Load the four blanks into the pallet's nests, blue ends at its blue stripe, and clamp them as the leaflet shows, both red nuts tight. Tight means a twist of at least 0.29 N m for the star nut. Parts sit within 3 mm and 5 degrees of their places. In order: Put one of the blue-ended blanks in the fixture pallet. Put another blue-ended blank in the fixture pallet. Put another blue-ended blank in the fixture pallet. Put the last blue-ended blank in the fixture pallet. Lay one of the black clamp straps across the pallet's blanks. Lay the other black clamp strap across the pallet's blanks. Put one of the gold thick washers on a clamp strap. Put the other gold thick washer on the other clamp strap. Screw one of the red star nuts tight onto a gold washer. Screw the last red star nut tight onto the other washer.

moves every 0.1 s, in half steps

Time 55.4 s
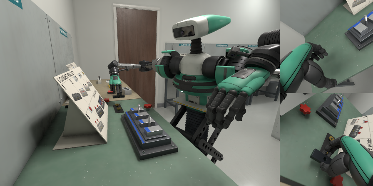C516 R463567483500600500525500403020t515529624i524564625m506564625r490540559l479540554e508527567 L554543335500600500596500528072t515497625i521410625m504409626r487409622l472408608e656522357

R549442385501550494500
R550454382499556491500
R548460380498560489500r500501499l500501498
R548464380494562487500
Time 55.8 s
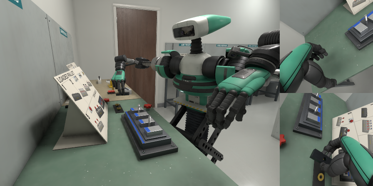C516 R473557459505600500486501401020t515530623i524564625m507565625r490541557l478541552e499519561 L554543335500600500596500528072t515497625i521410625m504409626r487409622l472408608e656522357

R548468380494562487500e439442432
R548472380492564488500t504531487r499502499e435428416
R548476380492564488500e438416394
R551478381491562489500e447414375
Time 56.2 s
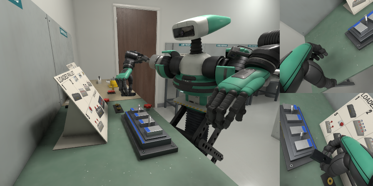C516 R484551434513599492445500417020t515529624i524564625m507565625r490543556l478542551e486505544 L554543335500600500596500528072t515497625i521410625m504409626r487409622l472408608e656522357

R550480379490562492500e457418354
R551484376490560495500e474422336
R554488374491558497500e494430322
R555490371493554497500e516444315
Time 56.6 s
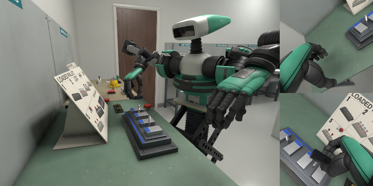C516 R494548408512597480416499446020t515529624i524564625m507565625r490543556l478542551e480489511 L554543335500600500596500528072t515497625i521410625m504409626r487409622l472408608e656522357

R555496371494548499500e535462320
R551502384497534499500e542486344
R544510400497520499500e544500376
R529516431
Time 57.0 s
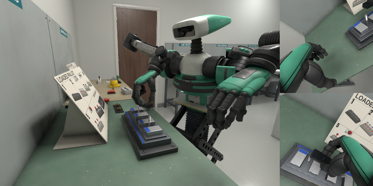C516 R505548383507597475405499469020t515529624i524564625m507565625r490543556l478542551e488485478 L554543335500600501596500528072t515497625i521410625m504409626r487409622l472408608e656522357

R516522459
R504514483
R499504496
hold
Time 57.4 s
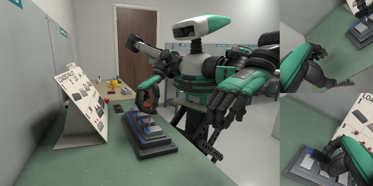C516 R507551378507596475405499470020t515529624i524564625m507565625r490543556l478542551e490486472 L554543335500600501596500528072t515497625i521410625m504409626r487409622l472408608e656523357

hold
R498506501501502502500
R497514499501504502500
R499514498
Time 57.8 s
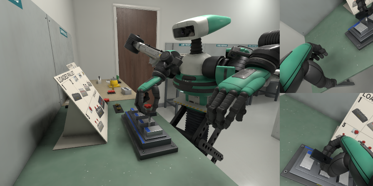C516 R507554377506597475404499472020t515529624i524564625m507565625r490543556l478542551e491487471 L554543335500600501596500528072t515497625i521410625m504409626r487409622l472408608e656523357

R501508497
R501504497
R502502496
R501502494
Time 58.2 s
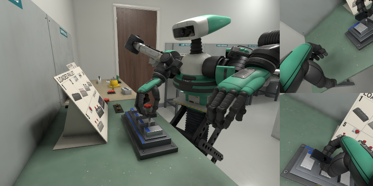C516 R507555377506597475404499472020t515529624i524564625m507565625r490543556l478542551e491488470 L554543335500600500596500528072t515497625i521410625m504409626r487409622l472408608e656522357

R503502493503500501500
R502498492515500505500
R503496491527500509500t506531487i497484495m499484493
R505498490533500510500
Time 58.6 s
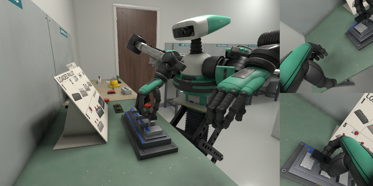C516 R507555376502599488404499472020t515529624i524564625m507564625r490543556l478542551e494488465 L554543335500600500596500528072t515497625i521410625m504409626r487409622l472408608e656523357

R505500492531500511500e540496455 L502500499
R504500495520500506500
hold
hold
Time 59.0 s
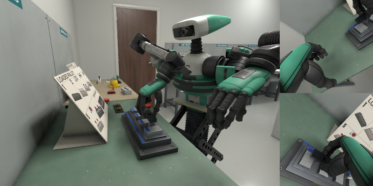C516 R508555376499600500404499472020t516529624i523564625m507564625r490543556l478542551e499488459 L554543335500600501596500528072t515497625i521410625m504409626r487409622l472408608e656522357

hold
R500510500500496500500
R501524502499494498500
R501530502
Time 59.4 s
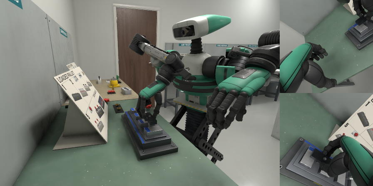C516 R508559376499600499405499470020t516529624i523565625m507564625r490543556l478542551e498489459 L554543335500600501596500528072t515497625i521410625m504409626r487409622l472408608e656522357

R500526500
R500518500t503531487m498485493
R500512500t502524491i499488496m499489495
Rt501508498i500496499m500496499
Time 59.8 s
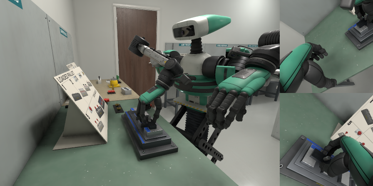C516 R508563376500600499405499470020t516529624i524565625m506564625r490543556l478542551e498491459 L554543335500600501596500528072t515497625i521410625m504409626r487409622l472408608e656522357

Rt500499500i500501500m501500500
Rt500499500m501501500
Rt500499500i499502500m500502500
Rt500499500i500502500m500503500
Rt500498500i500503500m500503500
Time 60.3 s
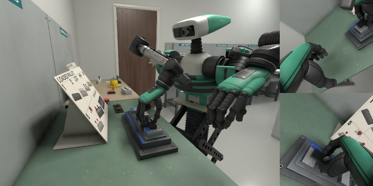C516 R508562376500600499405499470026t516526624i523567625m507567625r490543556l478542551e498491459 L554543335500600501596500528072t515497625i521410625m504409626r487409622l472408608e656522357

hold
R501496502t500497500i500503500m500502500r500499501l500499501
R501472504t500496500i500503500m500503500r500499502
R497446514t499497500i500503500m500503500r500498506l501498505e498470523
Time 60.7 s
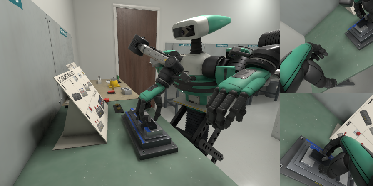C516 R507559376500600499405499470033t516523624i523571625m507570625r490542557l478541552e498490459 L554543335500600501596500528072t515497625i521410625m504409626r487409622l472408608e656522357

R487448556r500499504l501499504e478460557
R474468603m499501500l501499506e456464590
R458480630r501498503e446470619
R445480636r501498503l500499504e451480630
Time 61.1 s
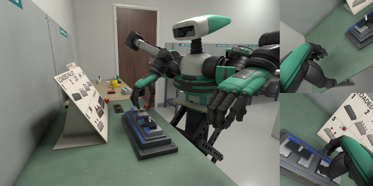C516 R501552397499600498405499469035t515522624i523572626m506572625r490540562l479539558e490483476 L554543335500600501596500528072t515497625i521410625m504409626r487409622l472408608e656523357

R436482632r500499503l500500502e456494641
R431484628e466506649
R424484626r500501501e477518656
R420484626r500501501e491534659
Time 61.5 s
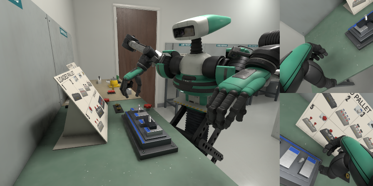C516 R486549423500600498405499469035t515522624i523572626m506572625r490540565l478539559e483483507 L554543335500600501596500528072t515497625i521410625m504409626r487409622l472408608e656522357

R417486626503492501500r500501502e505552666
R418490623506484501500e519570662
R418490620509478503500e533584650
R423492620512474507500e546594630
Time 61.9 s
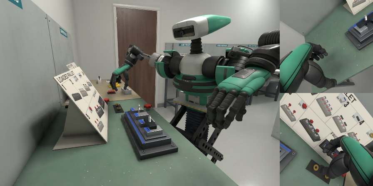C516 R469546448498600502409499458035t515522624i523572626m506572625r490540566l478539559e486497540 L554543335500600501596500528072t515497625i521410625m504409626r487409622l472408608e656523357

R426494617517470511500
R428494613520468516500
R428500613525468520500
R428504609525468524500
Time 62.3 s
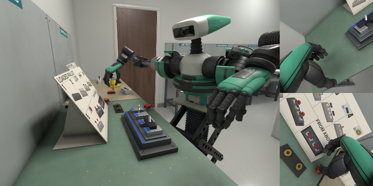C516 R454546473485598514421497439035t515522624i523572626m506572625r490540566l478539559e498517560 L554543335500600501596500528072t515497625i521410625m504409626r487409622l472408608e656523357

R424512600525466527500
R416520588524466530500
R405530567521466529500
R396538546519468528500
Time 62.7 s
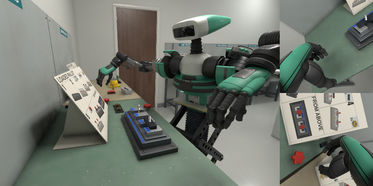C516 R435550489462590522439494421035t515522624i523572626m506572625r490540566l478539559e509529567 L555543335500600501596500528072t515497625i521410625m504409626r487409622l472408608e656523357

R387546517515468526500
R383552493511470521500
R381554470506472517500
R382554458503474512500
